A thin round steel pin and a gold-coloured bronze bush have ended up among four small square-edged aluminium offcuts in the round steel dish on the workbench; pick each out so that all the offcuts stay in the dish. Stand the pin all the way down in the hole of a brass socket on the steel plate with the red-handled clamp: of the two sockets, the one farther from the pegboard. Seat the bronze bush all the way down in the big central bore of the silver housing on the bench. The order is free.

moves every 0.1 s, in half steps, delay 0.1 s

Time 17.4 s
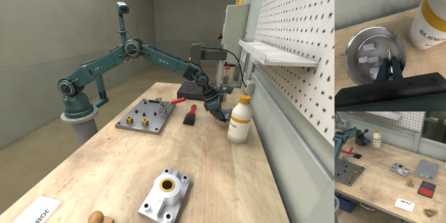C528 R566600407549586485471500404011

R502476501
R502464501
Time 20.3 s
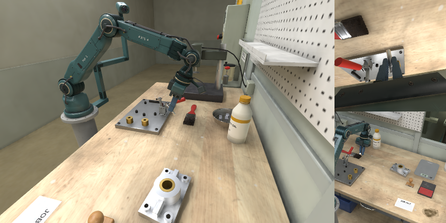C528 R497578400461591512472500404011

R395500493511510539500
R398500495514510539500
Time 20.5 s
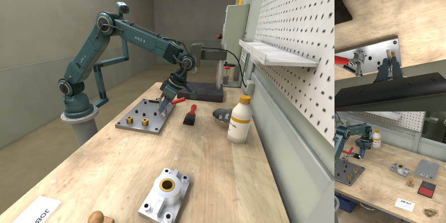C528 R487578399450585516469500405011

R406496497513510536500
R413496501513510533500
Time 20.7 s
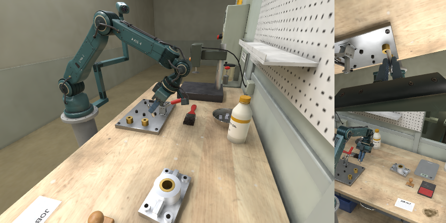C528 R477578398440577522465500406011

R430504504510508530500
R449516504510506527500
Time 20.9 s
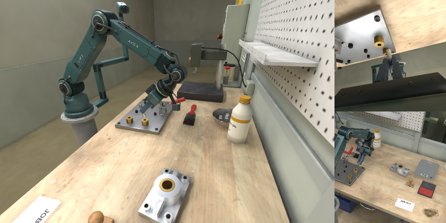C528 R470578398435571526463500407011

R465526504509502524500
R477530503508502519500
